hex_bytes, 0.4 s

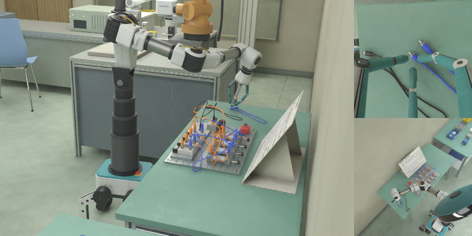R 320 751 2208, -24 94 25, 65 35 -68, 19, tips 0 -16 200, 14 8 200, -14 8 199. Base. Camera 787, 1 36 93, 100 -3 0

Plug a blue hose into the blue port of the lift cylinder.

8278488967E385F8FAED78008227FF7DF7F07FF8127F07FF800800800
